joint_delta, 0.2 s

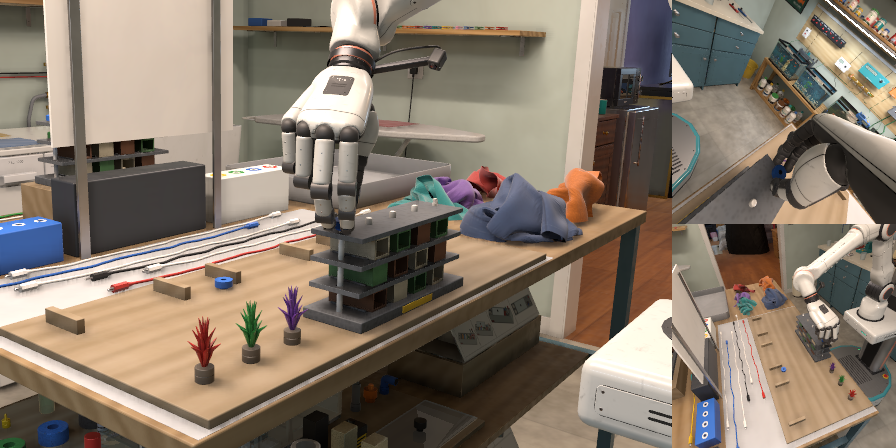R joints -6 16 99 9 92 -145, 521 174 1014, 2 0 -100, -35 93 0, 20, tips 22 46 177, 34 87 179, 9 86 178, -14 58 94, -30 55 85. Torso joints 499. Base. Camera -74 975 1233, 59 -78 -23, -79 -61 3

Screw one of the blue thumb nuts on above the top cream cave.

R500507493493511501484t501513495i498494497m500497497r500500496l501501496 B500500500
